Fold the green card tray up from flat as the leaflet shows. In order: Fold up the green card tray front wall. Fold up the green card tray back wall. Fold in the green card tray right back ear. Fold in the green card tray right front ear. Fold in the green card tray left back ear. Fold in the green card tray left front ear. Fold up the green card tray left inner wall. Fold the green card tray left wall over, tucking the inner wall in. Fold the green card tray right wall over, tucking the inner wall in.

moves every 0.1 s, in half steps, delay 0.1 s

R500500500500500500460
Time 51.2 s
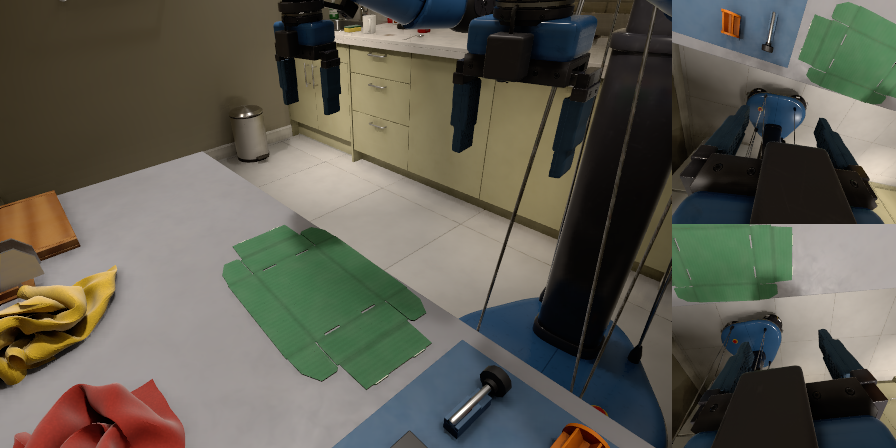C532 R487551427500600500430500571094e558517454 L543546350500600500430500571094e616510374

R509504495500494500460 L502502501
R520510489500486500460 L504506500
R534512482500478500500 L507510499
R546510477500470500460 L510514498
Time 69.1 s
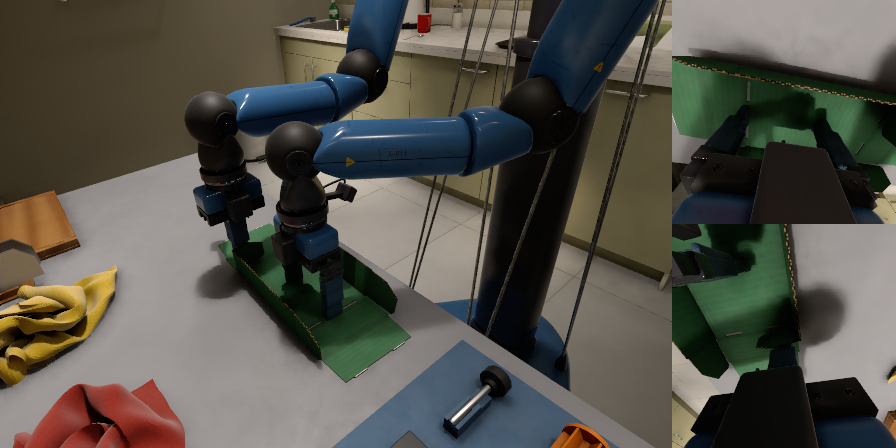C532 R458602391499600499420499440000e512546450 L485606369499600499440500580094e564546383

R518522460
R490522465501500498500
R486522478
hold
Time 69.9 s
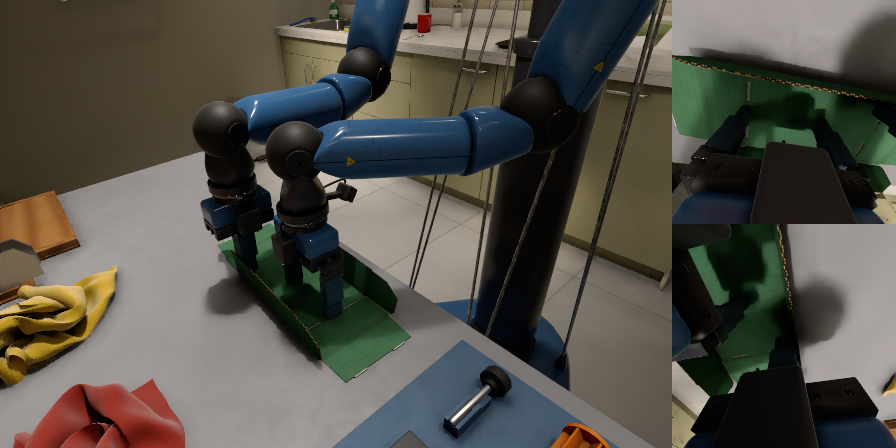C532 R459603385499600498420498440000e510544446 L485606369499600499440500580094e564546383

R487518584
R468512597
R477500601
R498498602
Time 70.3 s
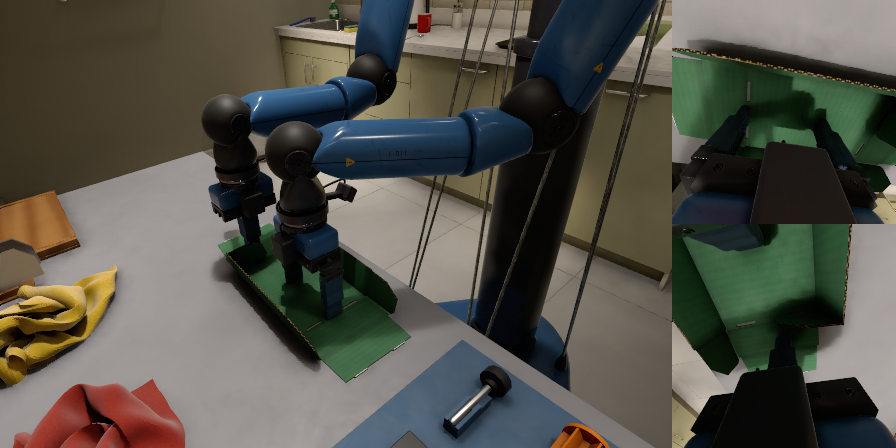C532 R457605404500600499420499440000e515548456 L485606369500600499440500580094e564546383

R528500594
R554502581
R574504564
R584506542
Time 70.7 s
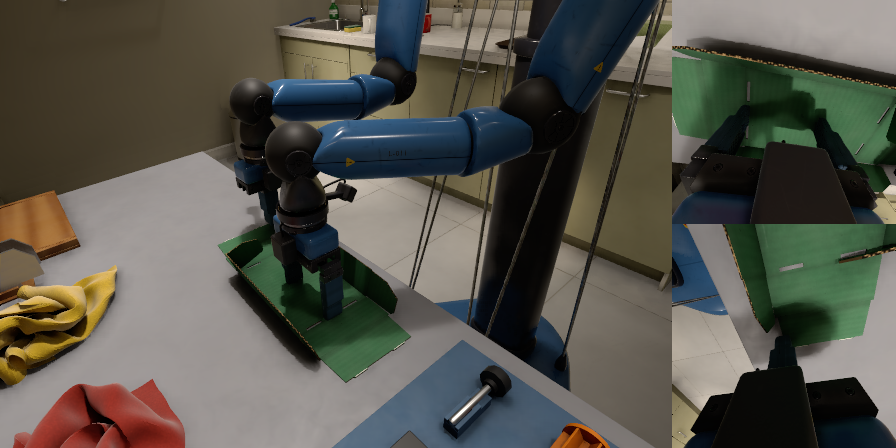C532 R466605423500600499420499440000e527552470 L485606369499600499440500580094e564546383

R571506492
R544504445
R489500427
R442494428
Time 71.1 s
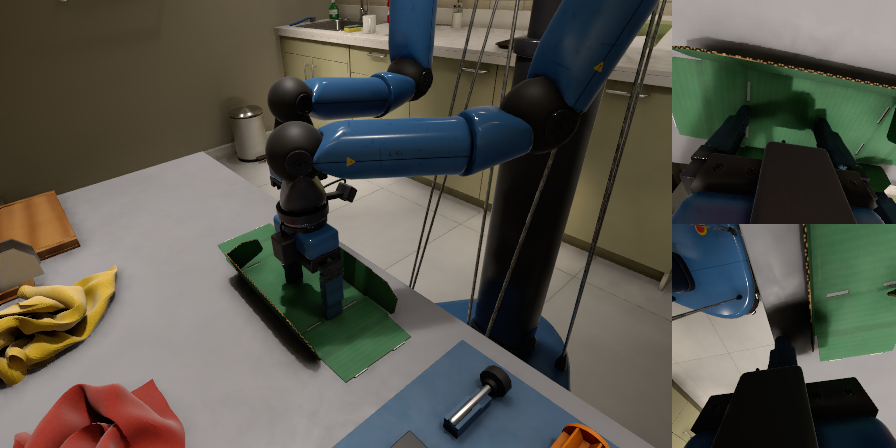C532 R477605418499600500420499440000e533553474 L485606369499600499440500580094e564546383

R447486422
R478484416
R504496423
R516512439
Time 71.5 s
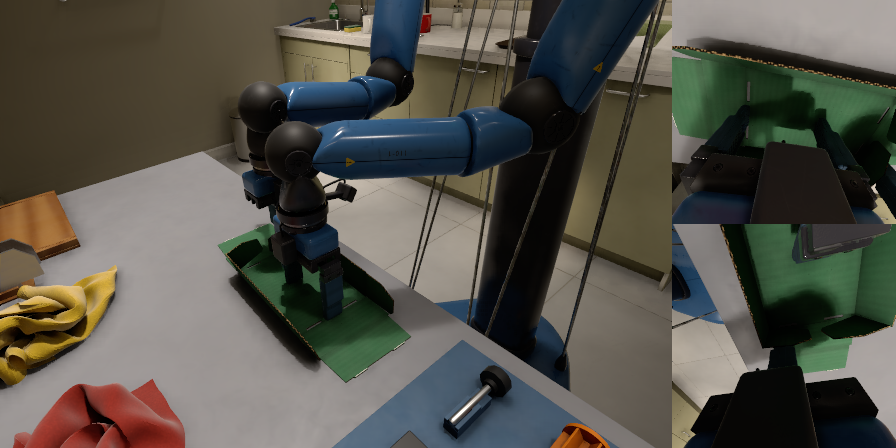C532 R471602403500600500420500440000e524551464 L485606369500600499440500580094e564546383

R527520468
R532522497
R524524506
hold
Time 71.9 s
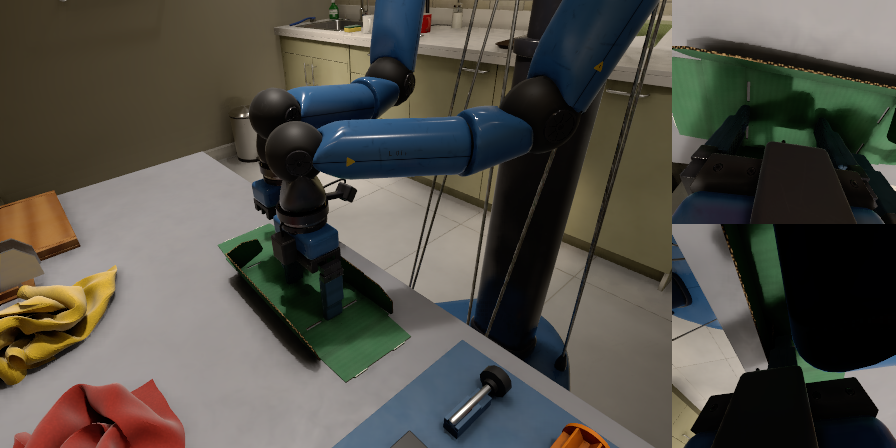C532 R477603398500600499420499439000e524551462 L485606369499600499440500580094e564546383

hold
R497522497
R476520480
R454518462 L509532500
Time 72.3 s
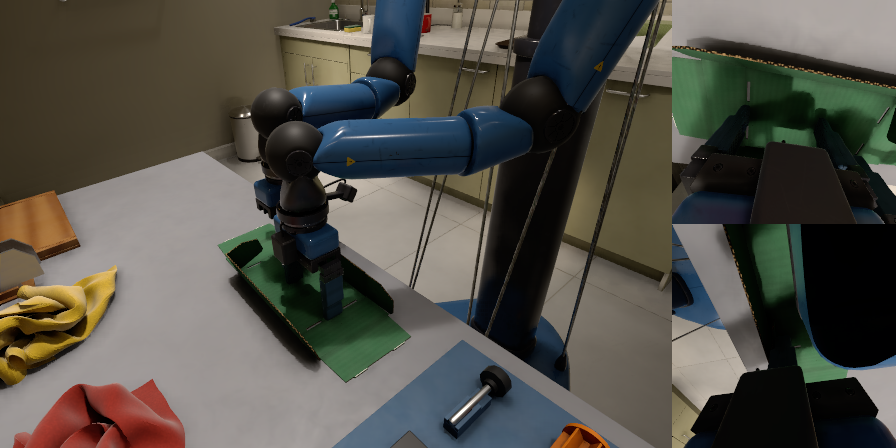C532 R475604397500600500421500439000e523551460 L485606369499600499440500580094e564546383

R439516451 L504518500
R436504452501500503540 L503498499500502496460
R470496474499500502540 L504474495499500497460
R509494495499500502540 L510448487500498500460
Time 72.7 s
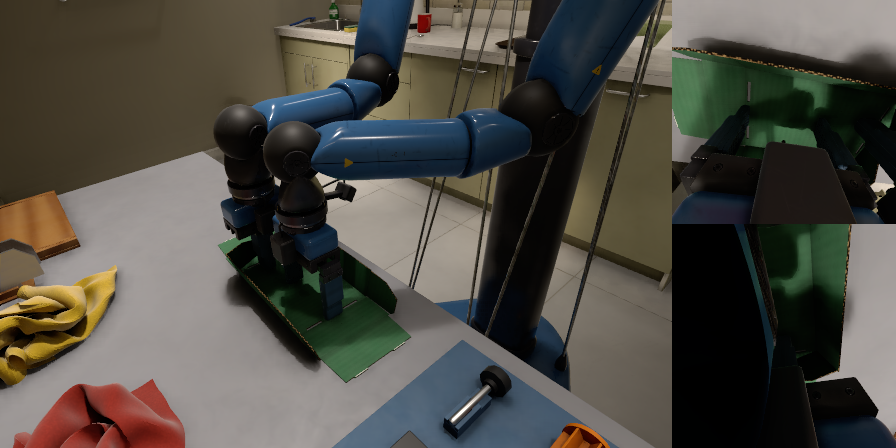C532 R464606388500600500420500439000e515547450 L486604368501600500440501580092e564546383

R536496498499500502540 L523432464501500503460
R542498488500500500540 L530432439499500502460
R530504487 L525458415500500500467
R513514490 L510486399501500498500
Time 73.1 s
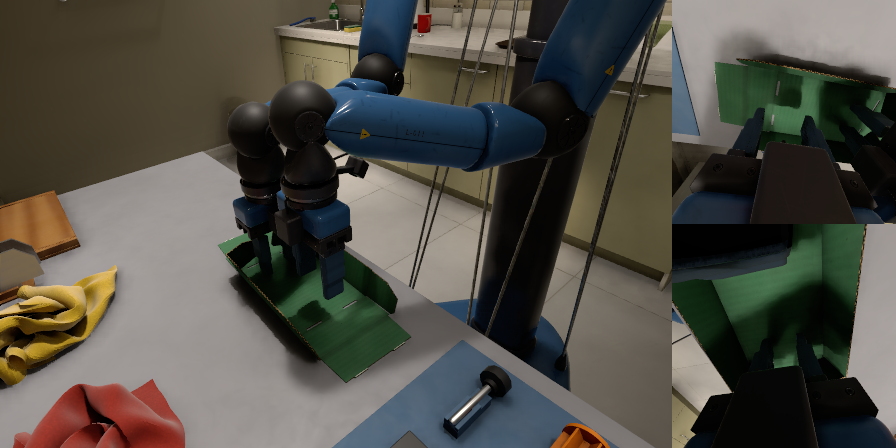C532 R472605386500600500421500439046e518548451 L491591356499600500440499580041e566546379

R506528496 L486502395
R505536502 L469506403
R506536505 L478504442
hold
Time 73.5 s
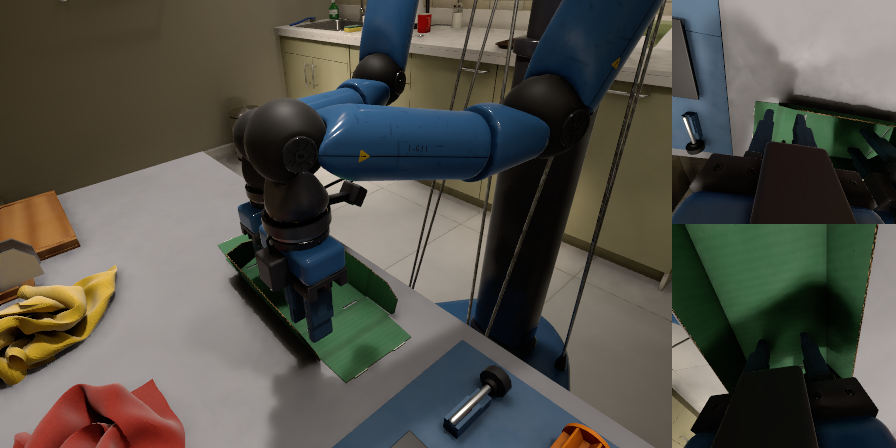C532 R472606386499600500420499439046e518547451 L487591337500600501440500580030e559541370

L495504496
L495504498
L490506493
L470520469500502500500
L451538448
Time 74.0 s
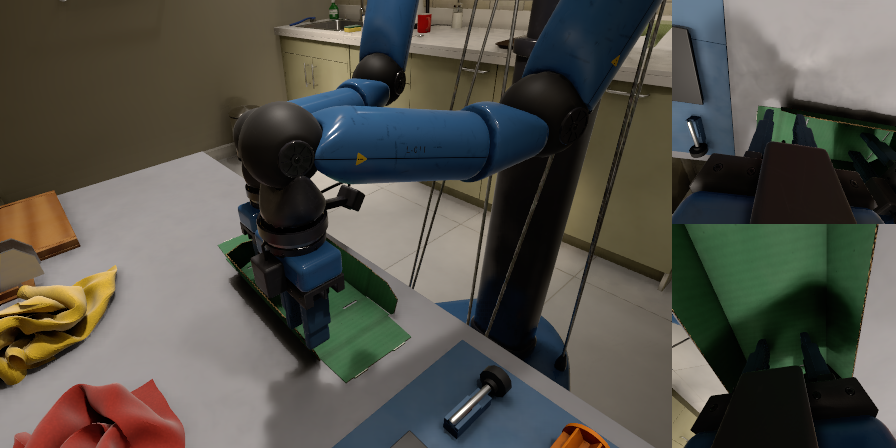C532 R472606386499600500420499439046e518547451 L486592336500600500440500580030e556540369

L461558465
L490568498
L535544529
L566510549
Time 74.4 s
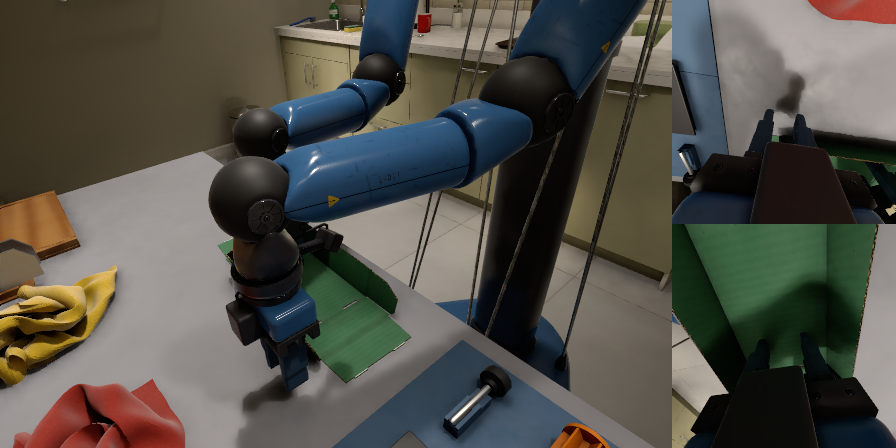C532 R472606386500600500420500439046e518548451 L481603331500600500440500580030e551536366

L547492562
L511488573
L489498578
L481514572
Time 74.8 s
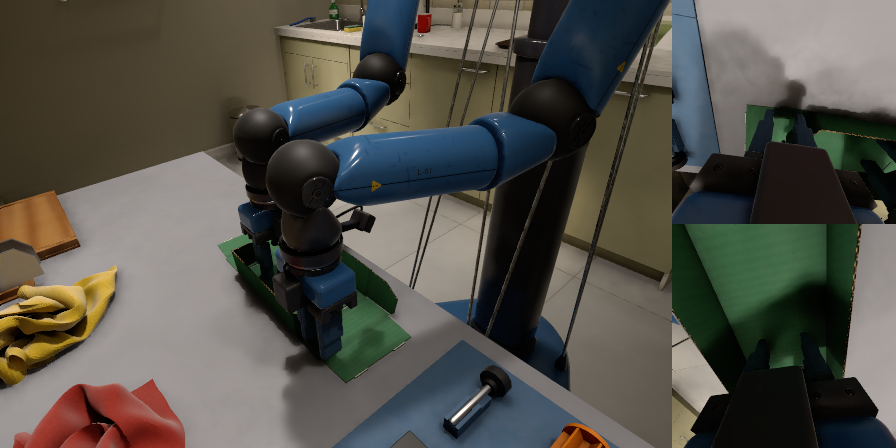C532 R472606386499600500420500439046e518547451 L490602346499600500440500580030e564545376

L470522542
L463522510
L474522499
L489522500502502496500
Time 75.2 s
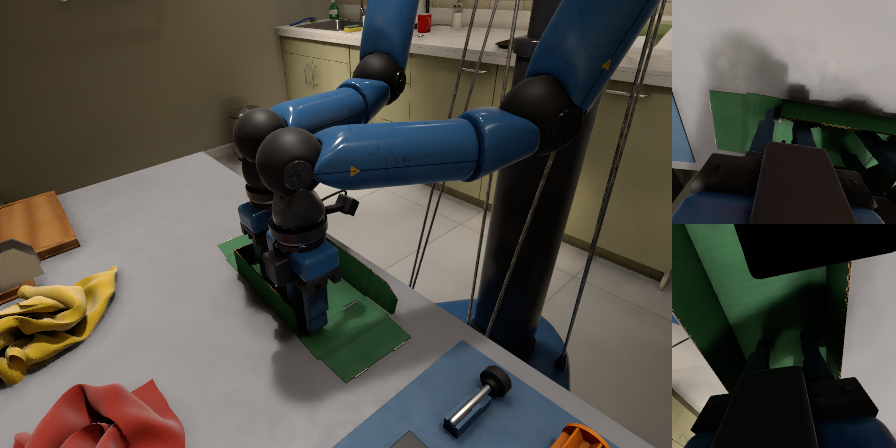C532 R472606386499600500420499439046e518547450 L484603354498600499440499580028e560543377

hold
L501520498
L524518491
R506536505 L554516478
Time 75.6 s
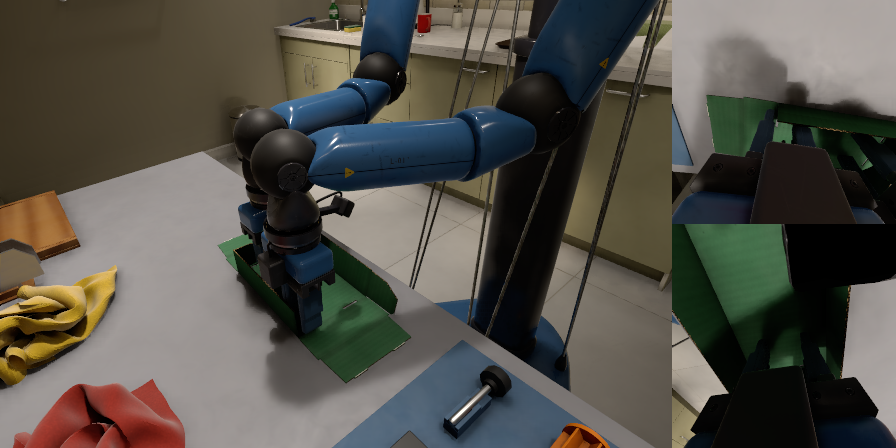C532 R472606386499600500420499439046e518547451 L484603354498600500441499580030e562544377

L578516454
L589516437
L595514444
L597502464
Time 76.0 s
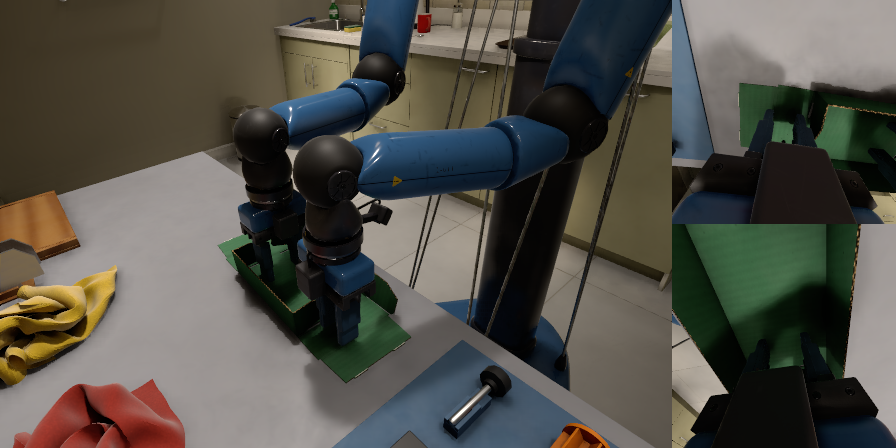C532 R472606386500600500420500439046e518548451 L501605345499600500441499581030e575549378

L601500499
L598502531
L584504553
L562504567
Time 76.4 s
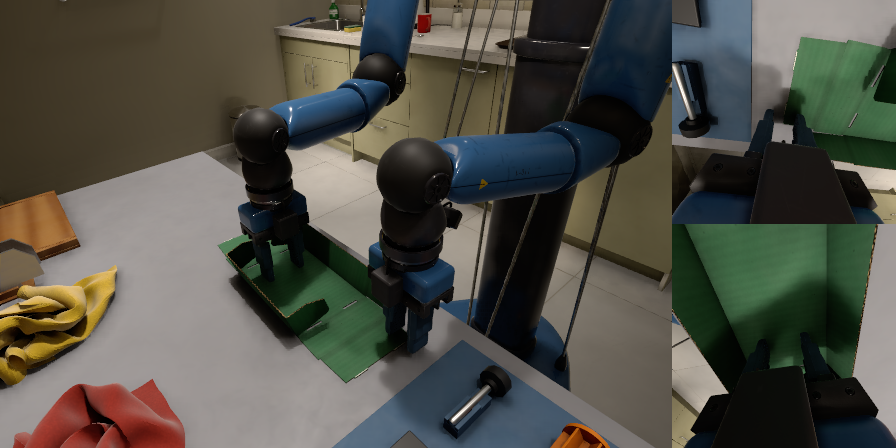C532 R472606386500600500420500439046e518548451 L520604346499600500441500580030e590553384

L512504571
L461504557
L430500506
L418494459
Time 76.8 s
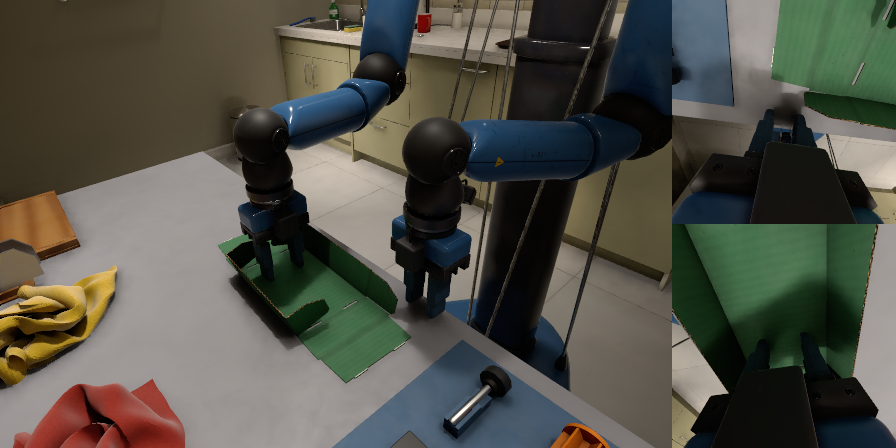C532 R472606386499600500420499439046e518547451 L523605361500600499441500581030e595553388

L417486470
L421486506
L422498527
L429512532
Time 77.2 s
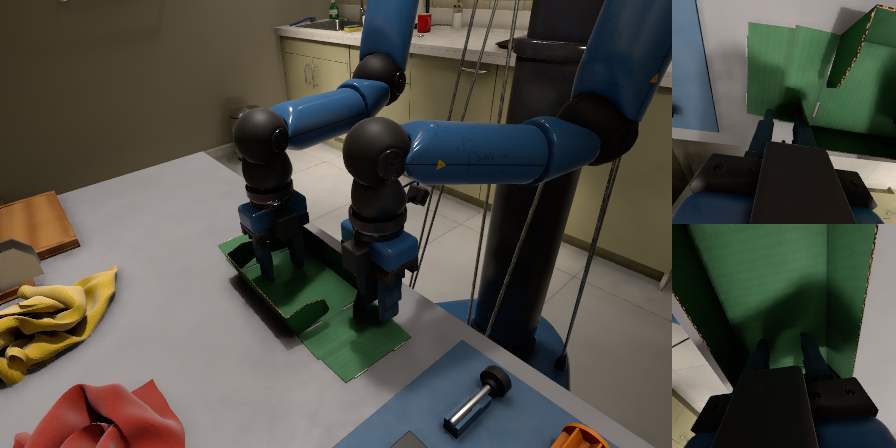C532 R472606386499600500420500439046e518548451 L506602358500600500441500581030e579551383

L461518537
L494522537
L505522522
hold
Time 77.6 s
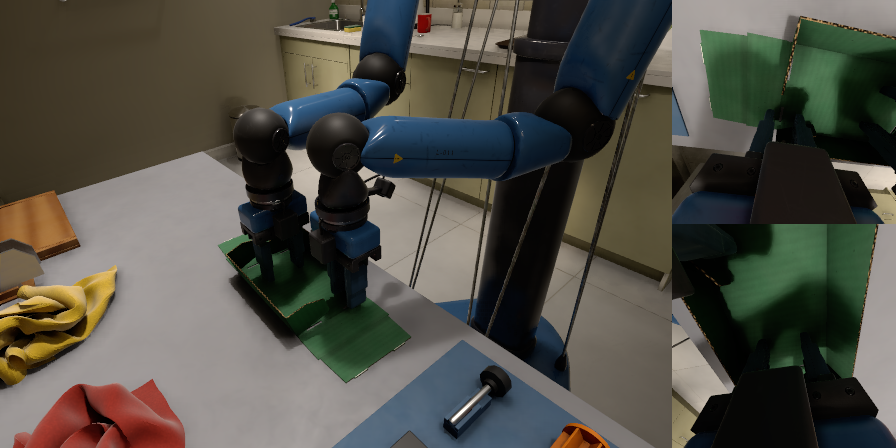C532 R472606386499600500420499439046e518547451 L499603366499600500441499581028e577550384

L502520501
L501514494
L496498470
L499490443
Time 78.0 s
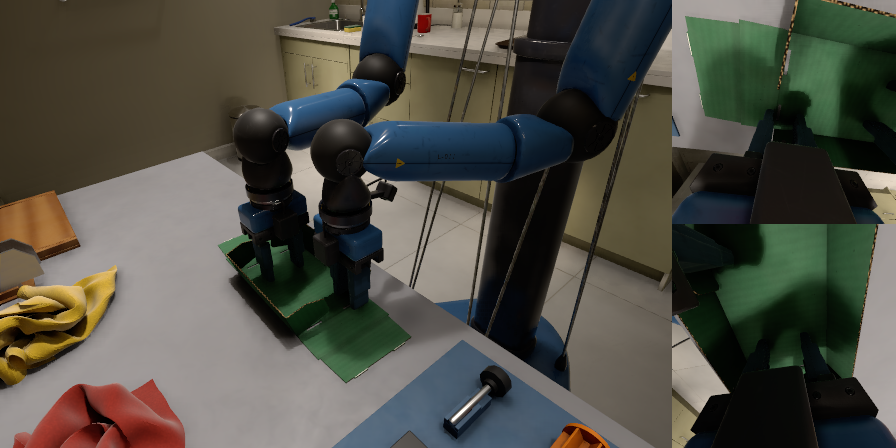C532 R472606386500600500420500439046e518548451 L500606366500600500441500581030e577550384

L510488423
L525488415
L534492408
L538498405500502500496
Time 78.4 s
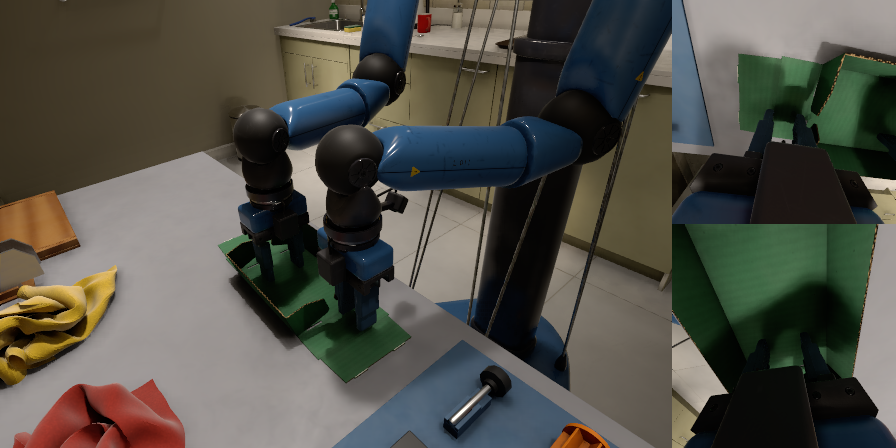C532 R472606386500600500420500439046e518548451 L504602349500600500441500581030e577550379

L540508411498508499500
L537516422498512499500
L523514453500510500506
hold
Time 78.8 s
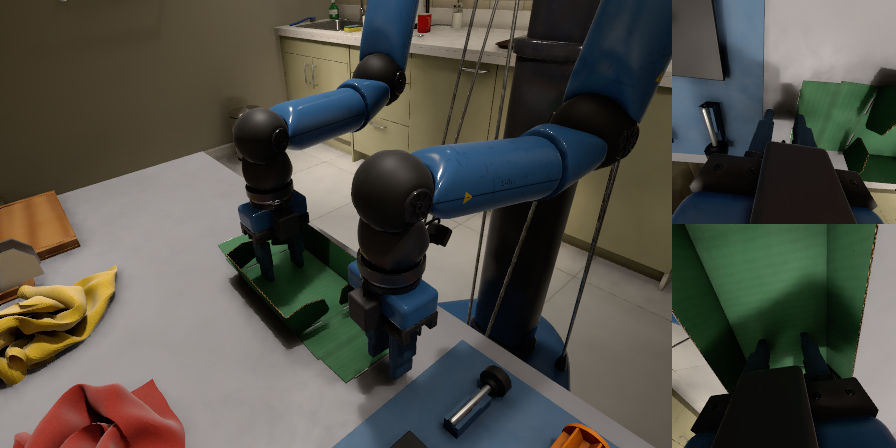C532 R472606386500600500420500439046e518548451 L513604331499600500446499584027e579550375

L496504498499500497500
hold
hold
hold
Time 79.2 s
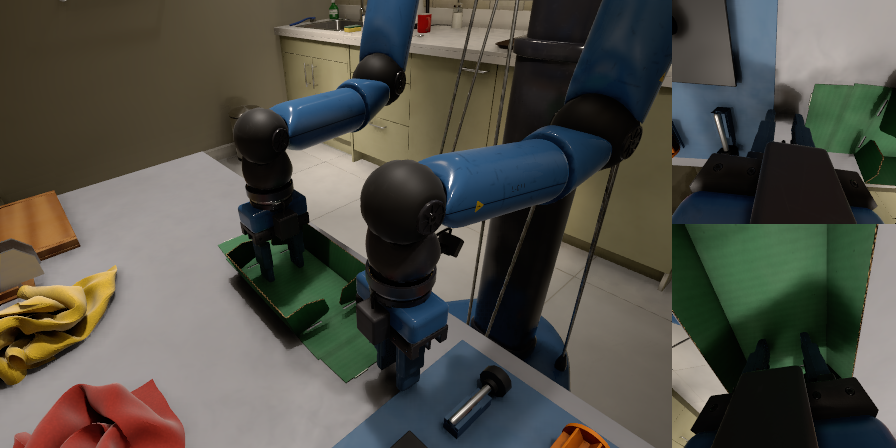C532 R472606386500600500420500439046e518547451 L513604331500600500446500584026e579550375

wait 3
L494504495
L494506495
hold
hold
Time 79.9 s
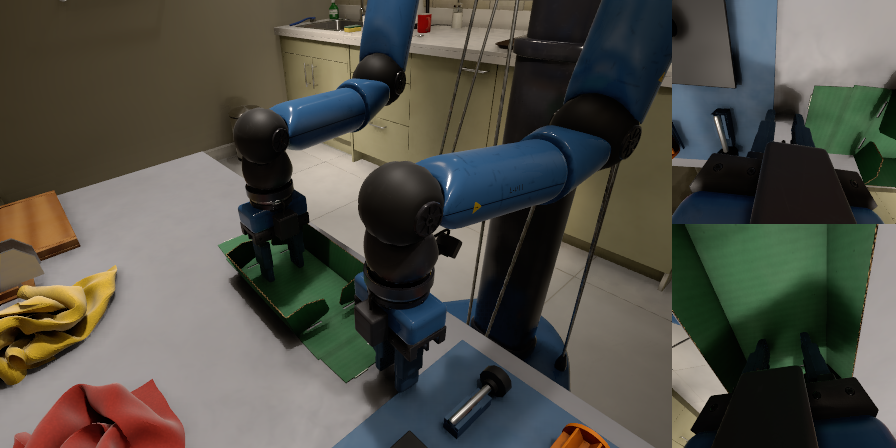C532 R472606386500600500420500439046e518547451 L513605331500600500446500584026e578550375

L496504498
L493512506495500496500
L491522511490498493500
L490518513496498498500
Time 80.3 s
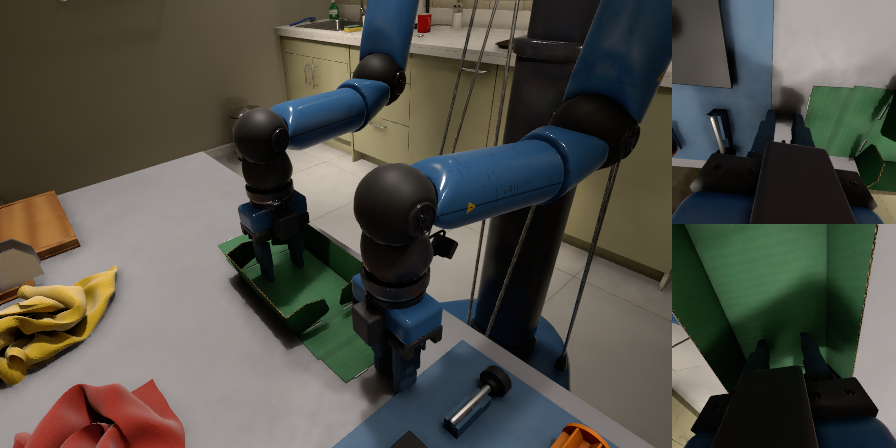C532 R472606386499600500420500439046e518547451 L512606332502600496446505584026e578550376

L490510513505500504500
L491508509500500515500
L493504506490500528500
L494500504483498532500
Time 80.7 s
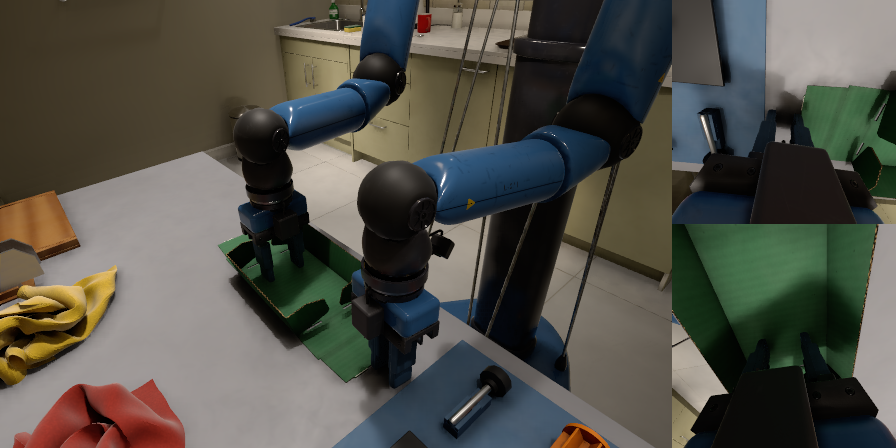C532 R472606386499600500420500439046e518548451 L511606333491599492445502584024e584551380

L493498506484494530500
L496496509494486519500
L495492511503480508500
L492486514512490492500
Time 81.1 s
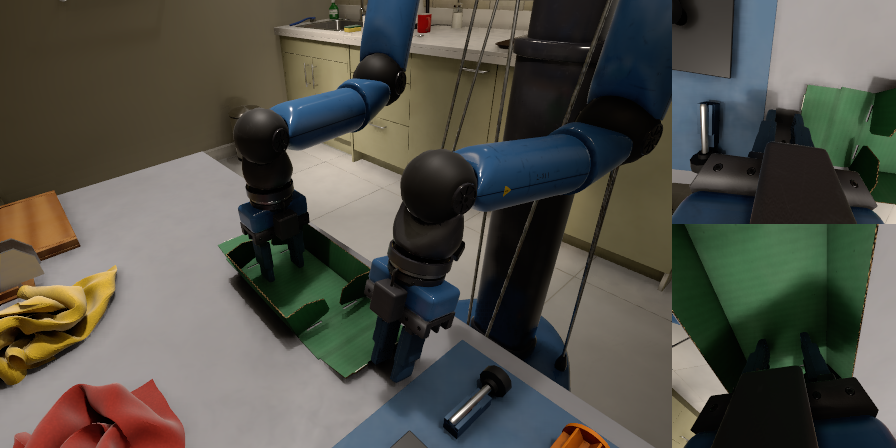C532 R472606386499600500420500439046e518548451 L511605334478596482436500577024e592553385

L485480519520502480500
L475488526527510484500
L469502530534512493500
L467514534539508502500
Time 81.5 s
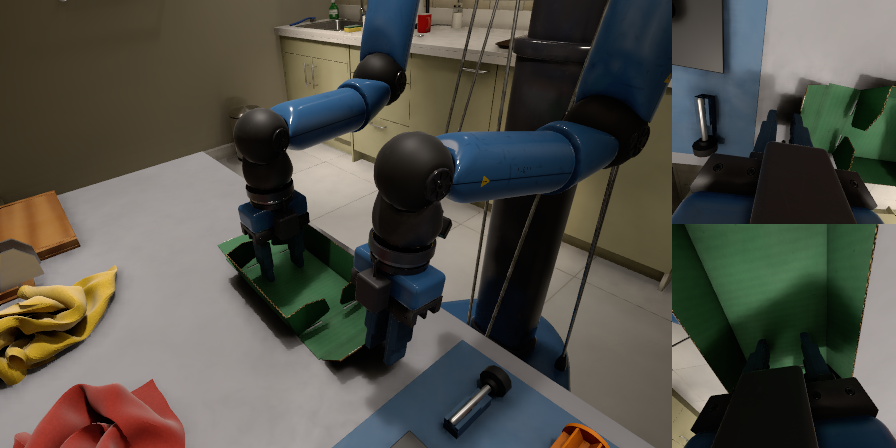C532 R472606386499600500421499439046e518547451 L509600337488599497439495579022e584552381

L470518533539504506500
L477504522536502514500
L483494514533500519500
L486494511531500523500
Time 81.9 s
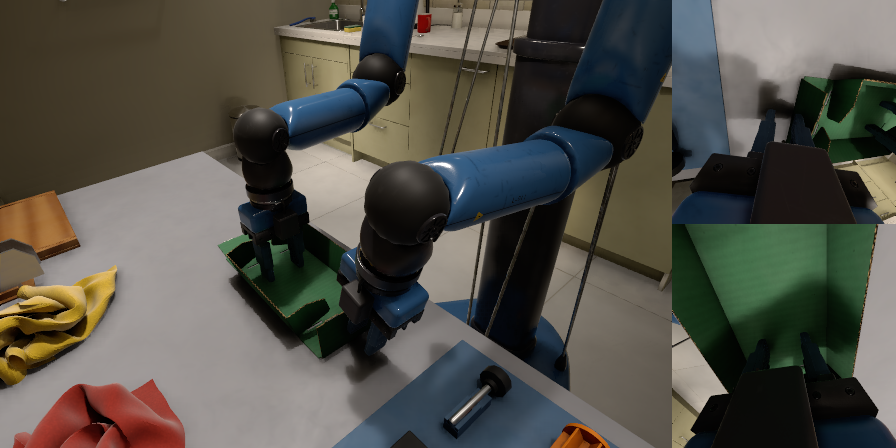C532 R472606386500600500421500439046e518548451 L504602344481595524443469576025e579550376

L485498513531500523500
L482506516531500523500
L480512520530500522500
L480512520528500521500
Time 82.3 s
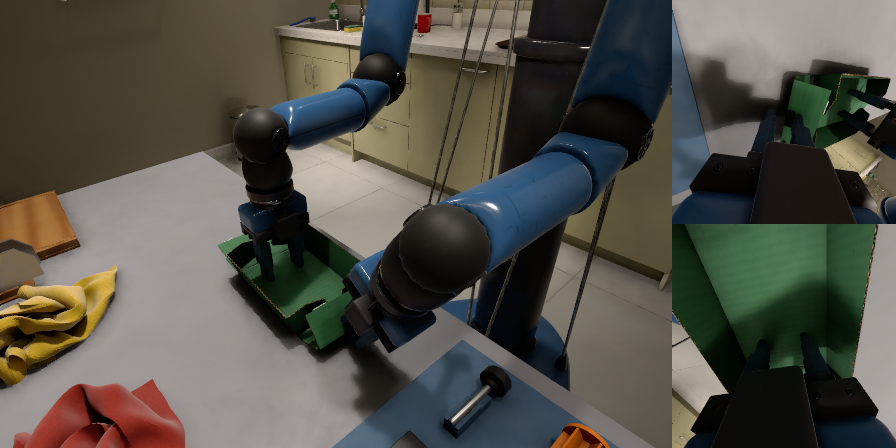C532 R472606386500600500421500439046e518548451 L501602348464580548452440565025e581550373

L481504518527500519500
L486488511517500512500
L487474510504500502500
L481470518493500492500
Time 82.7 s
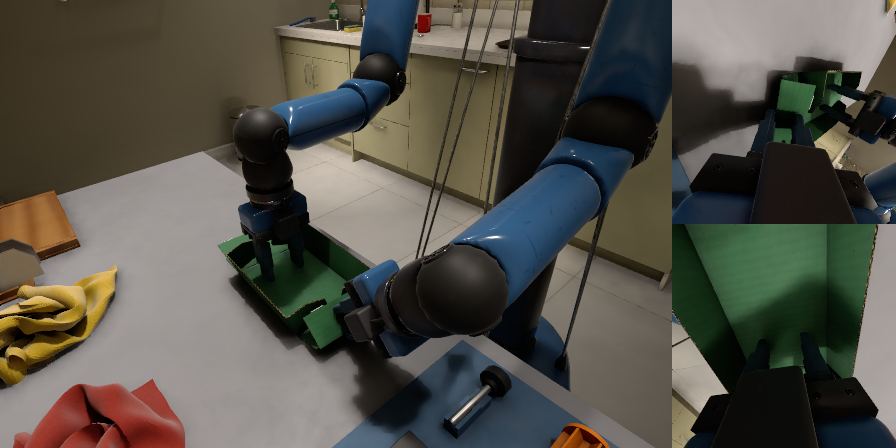C532 R472606386499600500421500439046e518548451 L498599351457571557458429557026e581550372

L475470526484500486500
L474478530487500490500
L479490523
L501506494505500502500
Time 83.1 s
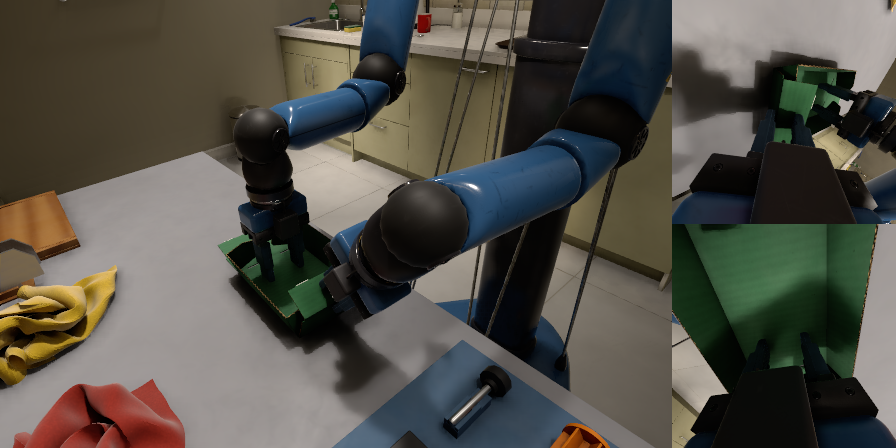C532 R472606386500600500421500439046e518547451 L494594357462578550454437562026e580550375

R505532504 L524518460512500508500
R501518503 L541530437512500508500
R497500501 L545534433506500505500
R492468507500502500500 L529522456
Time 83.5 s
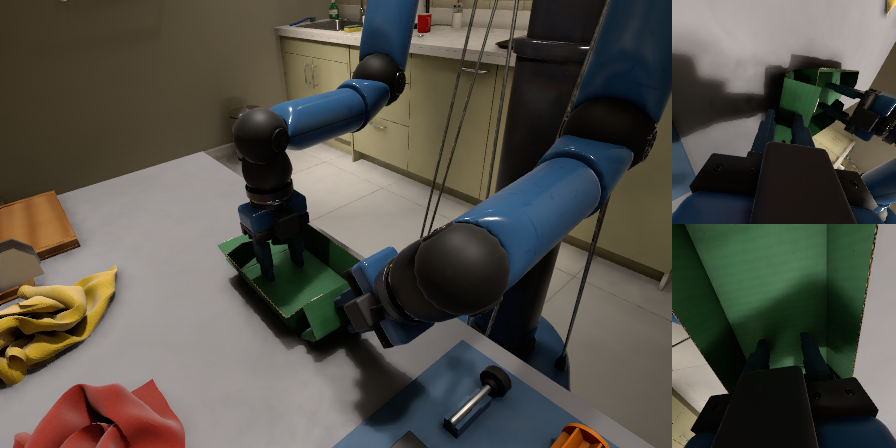C532 R472606386500600500421500439046e518548451 L502599346458572556457430557026e582550371

R486438516
R482430529 L501500503
R477438538
R474470539
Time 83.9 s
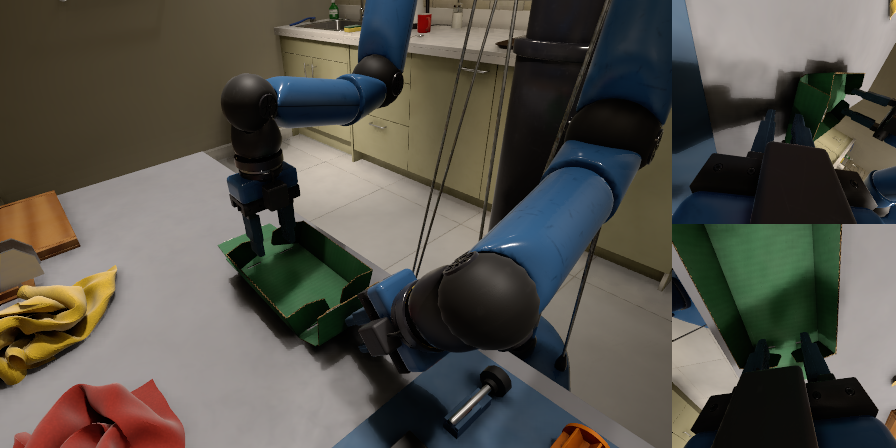C532 R468593391500600500420500440046e517548453 L503600344458572556457431558026e581550370

R474502534
R482520520
R493524506500500500487
R500522500
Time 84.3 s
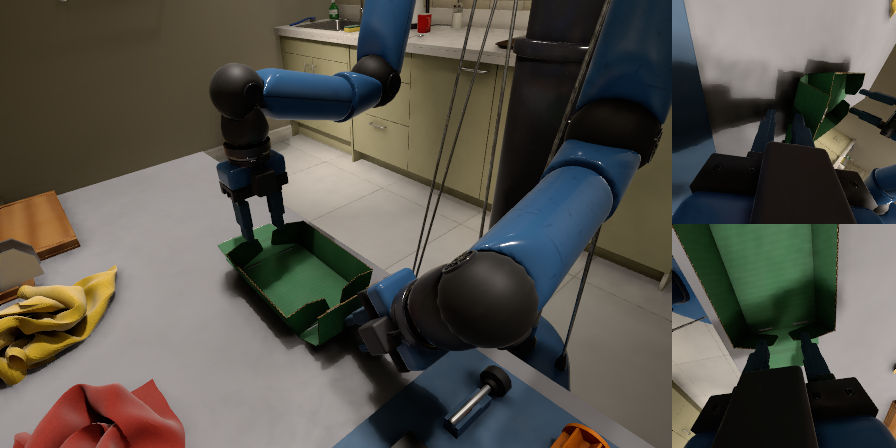C532 R464595396500600500420500440045e517548455 L503600344458572555457431558026e581549370

R504518502500500500475
R504524502
R500522500501500498477
R500518500
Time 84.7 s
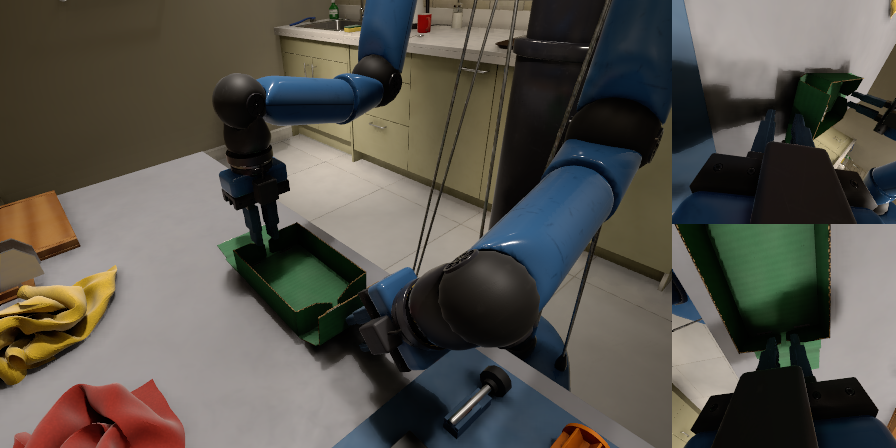C532 R465598396500600500420500440007e517549455 L503600344458572555457431558026e581549370

R502518501500500500493
R503524503
R505528504
R505528504
